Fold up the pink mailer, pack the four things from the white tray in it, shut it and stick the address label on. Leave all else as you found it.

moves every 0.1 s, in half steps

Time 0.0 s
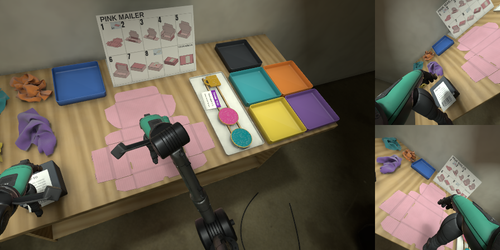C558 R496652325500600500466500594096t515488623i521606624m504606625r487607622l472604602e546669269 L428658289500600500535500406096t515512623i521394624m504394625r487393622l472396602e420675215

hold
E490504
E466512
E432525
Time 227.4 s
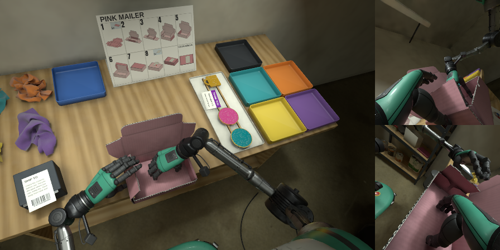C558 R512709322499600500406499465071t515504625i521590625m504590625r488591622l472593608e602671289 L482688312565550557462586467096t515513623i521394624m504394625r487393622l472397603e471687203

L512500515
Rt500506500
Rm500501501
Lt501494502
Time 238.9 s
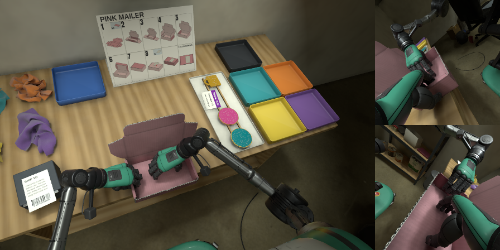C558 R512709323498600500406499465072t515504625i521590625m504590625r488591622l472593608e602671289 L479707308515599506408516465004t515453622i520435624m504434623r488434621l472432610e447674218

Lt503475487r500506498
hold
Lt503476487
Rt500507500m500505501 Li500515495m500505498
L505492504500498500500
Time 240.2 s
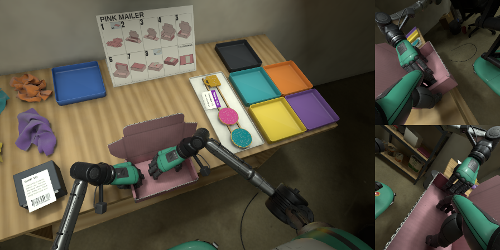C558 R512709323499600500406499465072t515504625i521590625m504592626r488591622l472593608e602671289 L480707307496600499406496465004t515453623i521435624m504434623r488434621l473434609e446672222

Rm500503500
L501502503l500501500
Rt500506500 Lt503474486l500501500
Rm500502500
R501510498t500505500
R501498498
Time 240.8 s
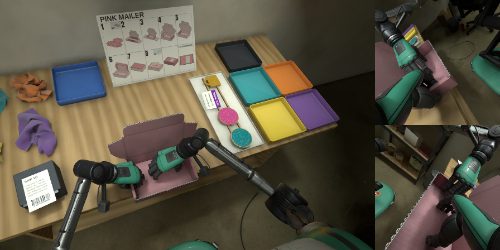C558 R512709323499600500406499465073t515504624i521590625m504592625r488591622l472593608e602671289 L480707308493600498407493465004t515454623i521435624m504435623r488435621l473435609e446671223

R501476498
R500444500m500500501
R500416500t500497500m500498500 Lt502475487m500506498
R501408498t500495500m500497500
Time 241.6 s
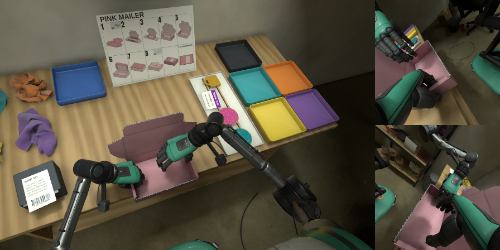C558 R521687323498600500406498465072t515503625i521590625m504591626r488591622l472593608e610665293 L480706308493600498407493465004t515454623i521435625m504435623r488435621l473435609e446671224

R608490512 L491500524
R607496512 L488500527
R607502512 L488500527
R608504512499500497500 L488500527
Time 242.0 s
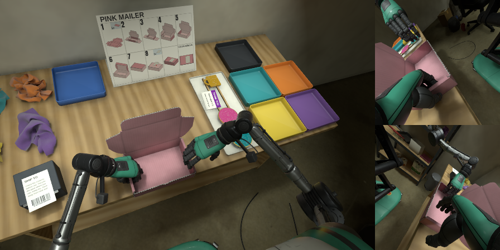C558 R543685326498600500406498465072t515503625i521590625m504591626r488591622l472593608e626662287 L478706313493600497407493465004t515454623i520435625m504435623r488435621l473435609e447670228

R610504513 L488500527
R608504514 L488500527
R605504515 L490500528
R606504513501500498500 L490500528
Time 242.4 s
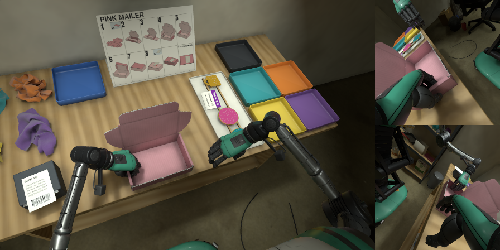C558 R565686329498600500406498465072t515503625i521590625m504591626r488591622l472593608e640656280 L475706319493600497407493465004t515454623i520435625m504435623r488435621l473435609e448668233

R608502514e550468463 L488500527t502474487i500516495m500507497r500506498
R608502514 L488500527
R608502514499502497500 L488498527
R608504512 L490500528
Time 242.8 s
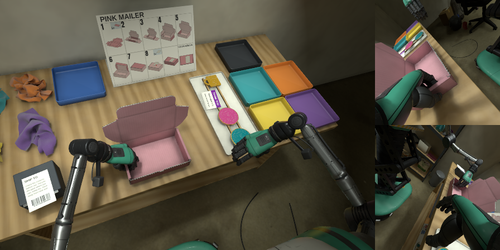C558 R587686332499600500406499465072t515503625i521590625m504591626r488591622l472593608e650649273 L473706324493600497406493465004t515454623i521435625m504435623r487435621l473435609e449666238

R592504510 L491500524
R551502506
R516500502 L499500504
hold
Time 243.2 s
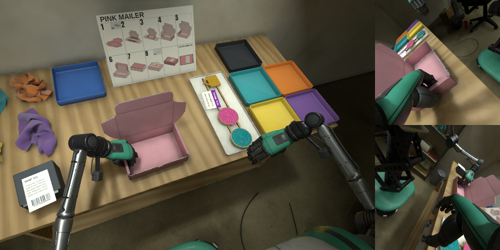C558 R600687333499600500406499466072t515503625i521590625m504591626r488591622l472593608e653646269 L472706328493600497407493465004t515454623i521435625m504435623r487436621l473435609e450664241

hold
Lt501484493i500510497m500504499r501503499
Lt500497499i500502500m500501500r500501500
Lt500501500i500499500m500499500r500499500l500499500
Lt500501500i500498500m500498500r500498500l500498500
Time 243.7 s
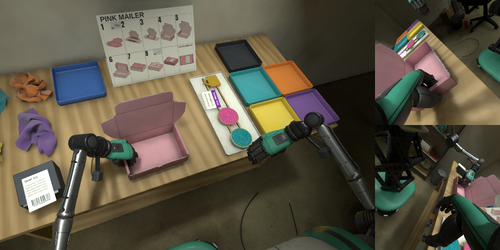C558 R600687333500600500406500466072t515503625i521590625m504591626r488591622l472593608e653646270 L472706328493600498407493465007t515456624i521433625m503434623r487435621l473435609e450664241

Lt500501500i500498500m500498500r500498500l500497500
Lt500502500i500498500m500497500r500497500l500497500
Lt500512500i500493500m500492501r500493500l500493500
Lt500524500i500487500m500486501r500488500l500488500
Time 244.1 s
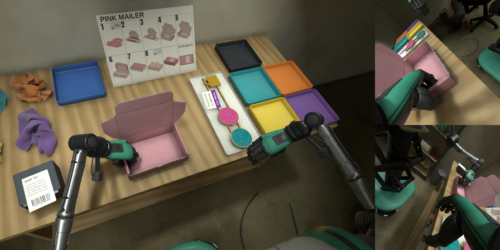C558 R600687333500600500406500466072t515503625i521590625m504591626r488591622l472593608e653646270 L472706328493600498407493465020t515463624i521428625m503427624r487429621l473429609e450664241

Li500489500m500488501l500491500
Lt500514500i500496500m501494501r500495501l500496500
Li500501500m501500501r500501501
Li500504500m500503500r500503500
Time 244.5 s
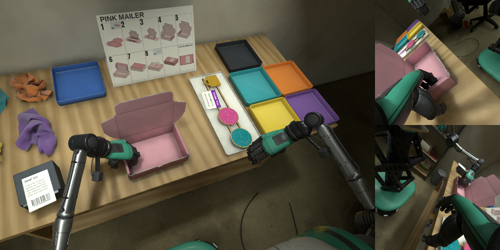C558 R600687333500600500406500466072t515503625i521590625m504591626r488591622l472593608e653646270 L472706328493600498407493465046t515481624i521421625m504419625r487423622l473422609e450664241

Li500504500m500504500
Lm500504500r500501500
Lm500504500
hold
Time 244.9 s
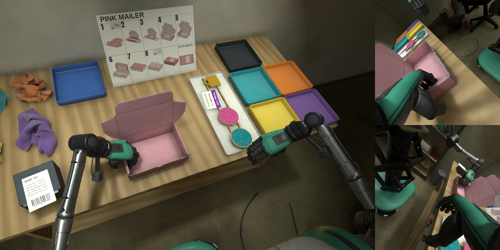C558 R600687333500600500406500466072t515503625i521590625m504591626r488591622l472593608e653646270 L472706328493600498407493465042t515481624i521424625m504424625r487424622l473422609e450664241

hold
L498464499
L499428497
L497410490
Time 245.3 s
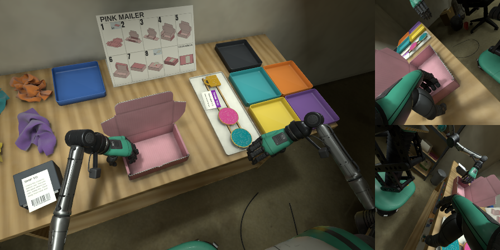C558 R600687333500600500406500466072t515503625i521590625m504591626r488591622l472593608e653646270 L472697327493600498407493465041t515481624i521424625m504425625r487424622l473422609e448663242

L496418477
L491432456
L487448438501498498500
L480470420501498496500
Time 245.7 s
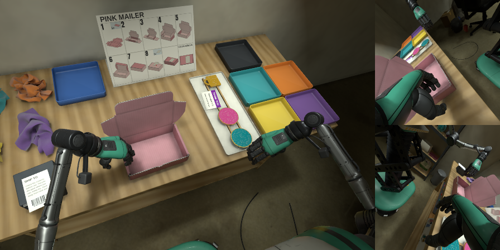C558 R600687333500600500406500466072t515503625i521590625m504591626r488591622l472593608e653646270 L470684318494600499407494464041t515481624i521424625m504425625r487424622l473422609e443662237

L479486411500498496500
L479494407500498494500
L478494409500498494500
L478494409500498494500
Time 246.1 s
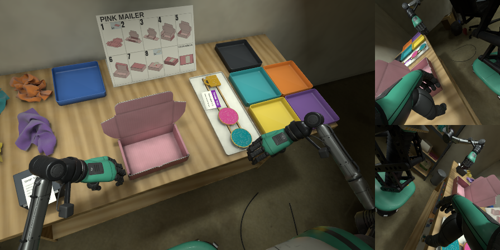C558 R600687333500600500406500466072t515503625i521590625m504591626r488591622l472593608e653646270 L465682299497600500407497463041t515481624i521425625m504425625r487424622l473422609e437665219

L482494415500498494500
L488498445
L496500477
hold
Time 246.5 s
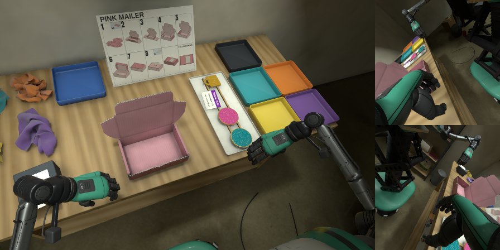C558 R600686333500600500406500466072t515503625i521590625m504591626r488591622l472593608e653646270 L464682290499600501407500462041t515481624i521425625m504425625r487424622l473422609e434665207

hold
hold
B504500500
B512500500
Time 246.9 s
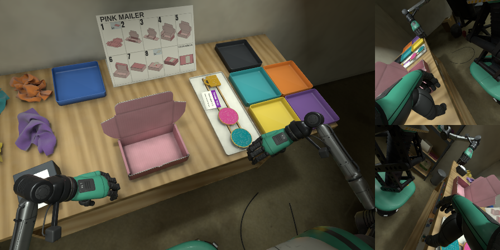C558 R599686333500600500406500466072t515503625i521590625m504591626r488591622l472593608e653646270 L463682290499600501407500462041t515481624i521425625m504425625r487424622l473422609e434665208

B521500500
B529500500
B535500500
B539500500
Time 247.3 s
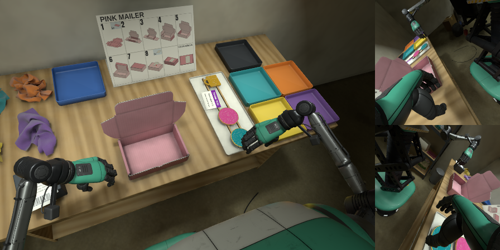C558 R595687346500600500406500466072t515503625i521590625m504591626r488591622l472593608e649646280 L459682302499600500407500462041t515481624i521425625m504425625r487424622l473422609e430665218

B541500500
B540500500
B537500500
B533500500
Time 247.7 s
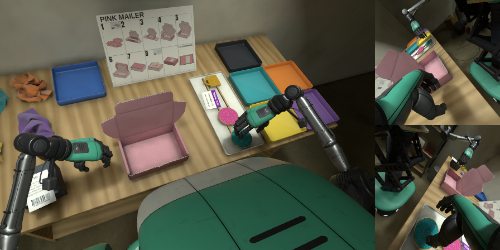C558 R589687361500600500406500466072t515503625i521590625m504591626r488591622l472593608e643646295 L453682317499600500407500462041t515481624i521425625m504425625r487424622l473422609e425665233

B527500500
B518500500
B509500500
hold
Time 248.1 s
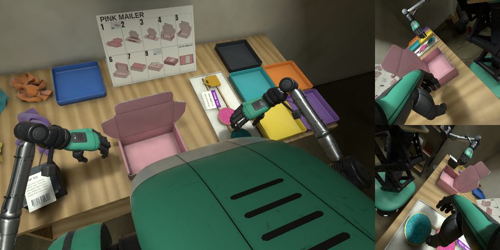C558 R587687367500600499406500466072t515503625i521590625m504591626r488591622l472593608e641646303 L451682324499600500407500462041t515481624i521425625m504425625r487424622l473422609e422665241

hold
L501498498
hold
hold
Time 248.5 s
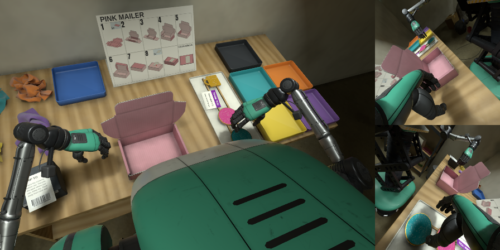C558 R587687366500600500406500466072t515503625i521590625m504591626r488591622l472593608e641646303 L451682323499600500407500462041t515481624i521425625m504425625r487424622l473422609e422665241

hold
hold
hold
Rt500497499i500505499m500502499
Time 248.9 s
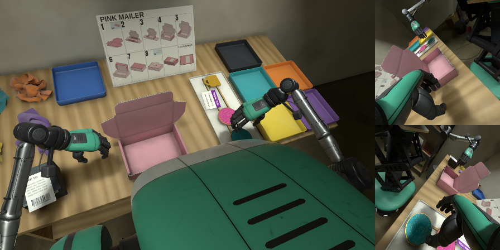C558 R587687366500600500406500466072t515503625i521591625m504591626r488591622l472593608e641646303 L451682323499600500407500462041t515481624i521425625m504425625r487424622l473422609e422665241

Rt500485498i500517495m500511497r499506499l500502499
Rt500472492i500529489m500525492r500514497l499510495
Rt499469486i500530486m500532486r500526491l498521488
Rt501476484i500521488r500533485l498525482
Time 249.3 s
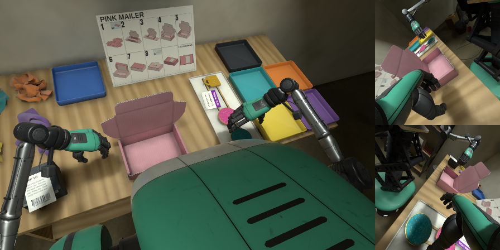C558 R587687366500600500406500466096t515472615i521622613m504620615r488612616l471609599e641646303 L451682323499600500407500462041t515481624i521425625m504425625r487424622l473422609e422665241

Rt499488490i500511492m500514492r500524487l498521481
Rt500495495m500507495r500513491
Rt500498498
Rt501501501i500498502m500499502r500498502l501497503
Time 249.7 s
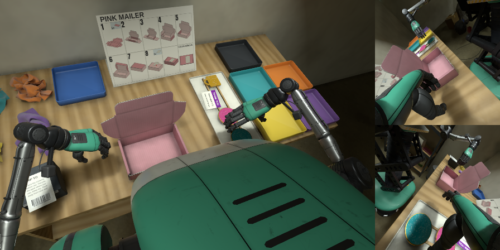C558 R587687366500600500406500466096t515464607i521629607m504630608r488631604l470623586e641646303 L451682323499600500407500462041t515481624i521425625m504425625r487424622l473422609e422665241

R506514496t500507506i500492507m500492508r500491507l502492509
R514534490t500512510i500488510m500488510r500488510l502490510
R520546486t500512508i500487509m500487509r500488509l501495505
R519548488t500509505i500494504m500494504r500496504l500497503
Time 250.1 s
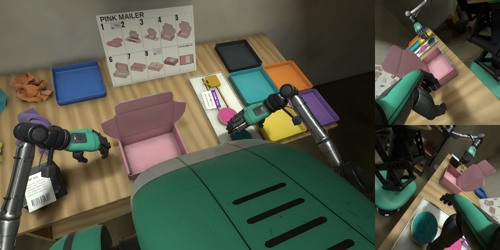C558 R590693365500600500406500466096t515476617i521616618m504616620r488617615l472613596e641648300 L451682323499600500407500462041t515481624i521425625m504425625r487424622l473422609e422665241

R512548492i500495503m500496503r500495503
R503550497t500502502i499500500m500499500
R500536500t500502501i500494503m500495502
Rt500496498i500499501m500499501
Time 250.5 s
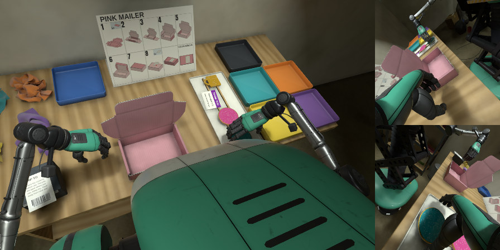C558 R591702364500600500406500466096t515480619i521612620m504613621r488614617l472611597e640651298 L451682323499600500407500462041t515481624i521425625m504425625r487424622l473422609e422665241

Rt500501500
Rt500509503i500496501m500498500
Rt500500499i500498501m500497501r500499501l500499501
R500506500t500501501i500497502m500496502r500496503l500496503
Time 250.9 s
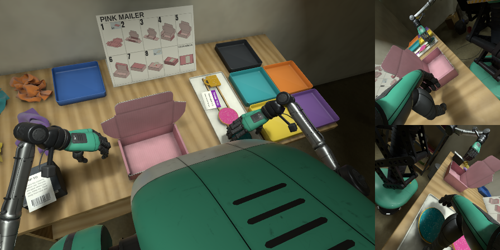C558 R591702364500600500406500466096t515482619i521610621m504611622r488614618l472611598e640651298 L451682323499600500407500462041t515481624i521425625m504425625r487424622l473422609e422665241

R497514501t500501500i500502499m500501500r500496503
R497520501t500514504i500496501m500498500l500497502
R497518503t500499500i500498501m500499501
R499520502t500499500i500501500m500501500
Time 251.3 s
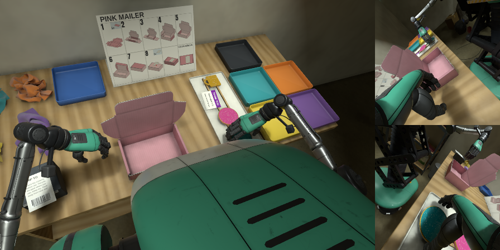C558 R590706364500600500406500466096t515487621i521608622m504609623r488610620l472607600e639652299 L451682323499600500407500462041t515481624i521425625m504425625r487424622l473422609e422665241

R499520502t500508502i500496501m500497501
Rt500500501i500500501m500499501
R498504499t500506502i500497502m500497501
Rt500494498i500502499m500501500
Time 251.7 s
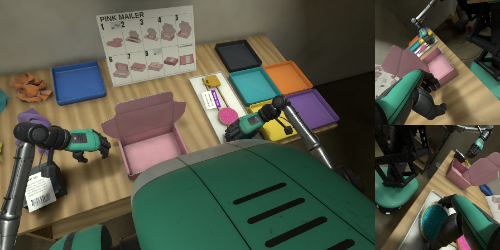C558 R590708364500600500406500466096t515490623i521607624m504608624r488610620l472607600e638653299 L451682323499600500407500462041t515481624i521425625m504425625r487424622l473422609e422665241

R500500500t500496499i500501500
Rt500496500i500500501m500499501r500497501l500498501
Rt500502501i500495502m500496501r500494501l500496503
Rt500505502i500493502m500495501r500494501
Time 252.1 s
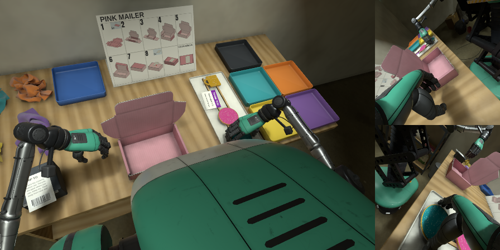C558 R590708364500600500406500466096t515487623i521603625m504606625r488606621l472605602e638653299 L451682323499600500407500462041t515481624i521425625m504425625r487424622l473422609e422665241

Rt500506502i500495501m500496500
Rt500508502i500498500m500494501r500494500l500498501
Rt500504501i500504499m500494500l500498501
Rt500501500i500506498m500495500r500495500
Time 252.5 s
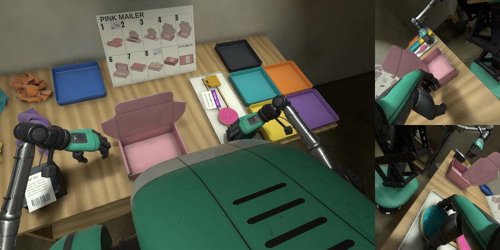C558 R590708364500600500406500466092t515492624i521600626m504599625r488599621l472602604e638653299 L451682323499600500407500462041t515481624i521425625m504425625r487424622l473422609e422665241

Rt500499500m500495500r500494500l500501500
Rt500503500i500502499m500499500r500497500l500499501
Rt500511502i500499500m500499500l500495503
Rt500519503i500496501m500498500
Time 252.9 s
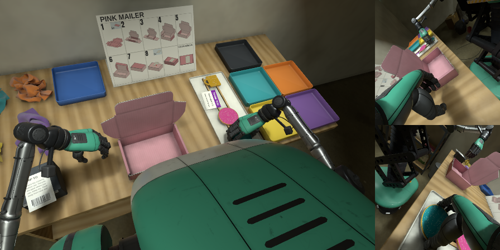C558 R590708364500600500406500466090t515494624i521599626m504598625r488595621l472599605e638653299 L451682323499600500407500462041t515481624i521425625m504425625r487424622l473422609e422665241

Rt500519503i500495502m500495501
R500494500i500494501m500493500l500499500
R500486500i500493502r500499500
R500470500t500515502i500492502m500491500r500496501
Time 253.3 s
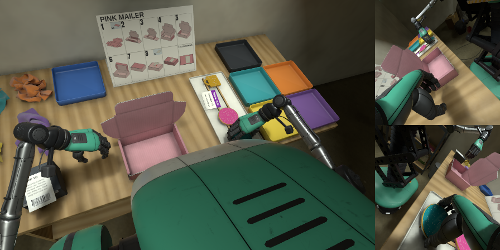C558 R590706365500600500406500466088t515497625i521600626m504599625r488596621l473593608e639653299 L451682323499600500407500462041t515481624i521425625m504425625r487424622l473422609e422665241

R500460500
R500466500
hold
hold
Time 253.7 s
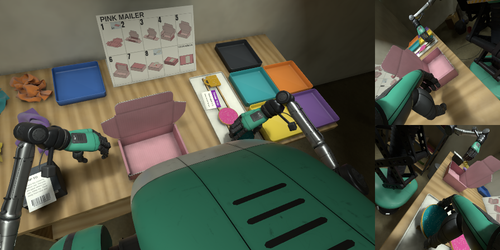C558 R590701364500600500406500466088t515496625i521599626m504598625r488594622l473593608e640651299 L451682323499600500407500462041t515481624i521425625m504425625r487424622l473422609e422665241

Ri500494501m501493500r500499500
R500496500
R488474498
R473446492
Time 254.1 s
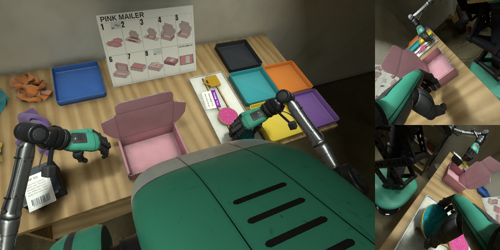C558 R589698364500600500406500466088t515496625i521599626m504599625r488595622l473593608e640651299 L451682323499600500407500462041t515481624i521425625m504425625r487424622l473422609e422665241

R449436488
R428444482
R413458483
R408470483500498500500
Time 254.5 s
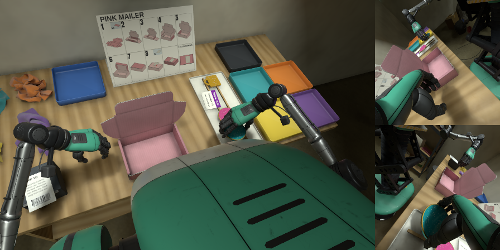C558 R574688361500600500406500466088t515496625i521599626m504599625r488595622l473593608e639650302 L451682323499600500407499462041t515481624i521425625m504425625r487424622l473422609e422665241

R407484485
R404492488499498502500
R402498489499496502500
R399498490
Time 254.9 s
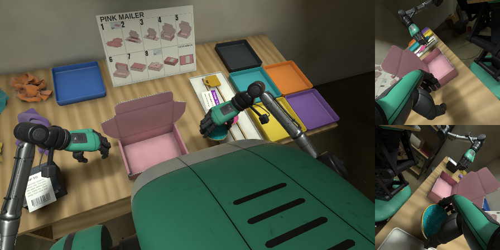C558 R554686358501600499407501463088t515496625i521599626m504599625r488595622l473593608e631654310 L451682323499600500407499462041t515481624i521425625m504425625r487424622l473422609e422665241

R399500490501496503500
R402500489t499516501i499494501
R405500486501498503500
R404498482
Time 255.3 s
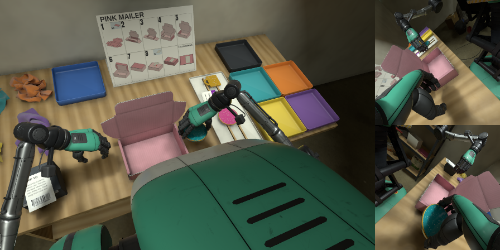C558 R534686356500600500408500462087t515496625i521598626m504599625r488595622l473593608e619661318 L451682323499600500407499462041t515481624i521425625m504425625r487424622l473422609e422665241

R405500474
R407502468
R409502464
R409504464500498500500
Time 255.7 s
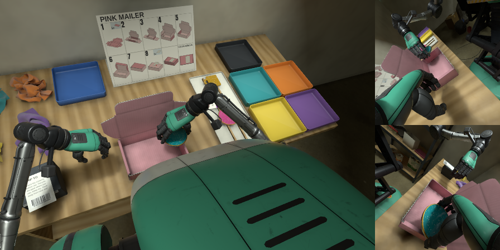C558 R515687349500600500408500462087t515496625i521598626m504599625r488595622l473593608e606665322 L451682323499600500407499462041t515481624i521425625m504425625r487424622l473422609e422665241

R412518466
R418534468
R435554474
R456570482
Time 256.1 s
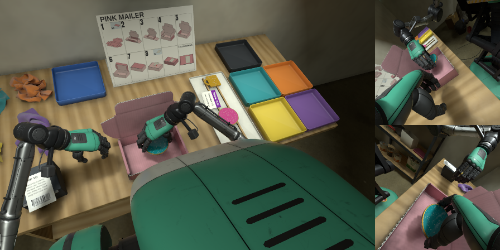C558 R500695343501600499408501461087t515496625i521598626m504599625r488595622l473594607e593669323 L451682323499600500407500462041t515481624i521425625m504425625r487424622l473422609e422665241

R478570490
R493554495
R502532501
hold
